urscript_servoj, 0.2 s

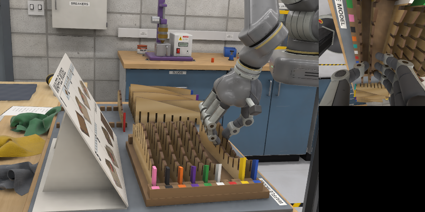R joints -44 43 34 107 -70 71 63, 302 425 117, 26 -28 -93, 89 44 12, 14, tips 0 -20 176, 30 18 178, 0 17 178, -30 17 178. Torso joints 863. Base. Camera 275 1353 428, 19 -94 -27, -98 -21 5
servoj([-0.7718, 0.7570, 0.5972, 1.8614, -1.2177, 1.2449, 1.1044])
rq_move(232)
set_thumb([0.000, -0.020, 0.176])
set_index([0.030, 0.018, 0.178])
set_middle([0.000, 0.017, 0.178])
set_ring([-0.030, 0.017, 0.178])
set_torso([0.863])
set_base([0.000, 0.000, 0.0000])

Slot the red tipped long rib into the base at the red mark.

servoj([-0.6712, 0.6682, 0.6397, 1.9100, -1.1793, 1.2404, 1.0237])
rq_move(228)
set_thumb([0.000, -0.021, 0.176])
set_index([0.030, 0.019, 0.178])
set_middle([0.000, 0.018, 0.178])
set_ring([-0.030, 0.018, 0.178])
set_base([0.000, 0.000, 0.0001])
